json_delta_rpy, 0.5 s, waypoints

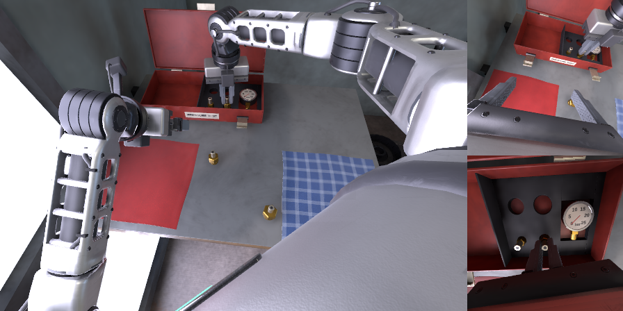R 550 -308 51, 0 0 -100, -45 -89 0, 11. L 479 -88 136, 51 -40 -77, -61 -79 0, 110. Base. Head -33 55. Camera 101 -39 504, 48 -31 -82, -54 -84 0

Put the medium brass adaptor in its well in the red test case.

{"right": {"position": {"x": -0.2, "y": 0.0, "z": 0.4}, "rotation": {"roll": -0.2, "pitch": 0.5, "yaw": -0.4}, "grip": 0.24}, "left": {"rotation": {"roll": -0.1, "pitch": 0.0, "yaw": 0.2}}, "head": {"pan": 0.1, "tilt": 0.0}}
